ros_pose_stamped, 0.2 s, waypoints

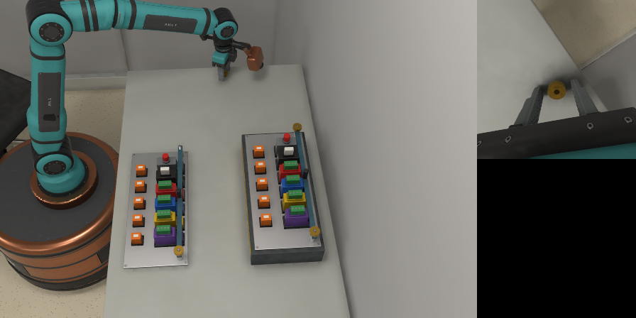R 737 112 15, 0 0 -100, 51 86 0, 47. Camera 549 -1245 1338, 10 58 -81, 98 -17 0
pose: {position: {x: 0.7368, y: 0.1117, z: 0.0154}, orientation: {x: -0.265, y: -0.964, z: 0.001, w: 0.001}}
gripper: {position: 0.0470}

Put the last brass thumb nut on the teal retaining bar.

pose: {position: {x: 0.7365, y: 0.1119, z: 0.0153}, orientation: {x: -0.265, y: -0.964, z: 0.002, w: -0.001}}
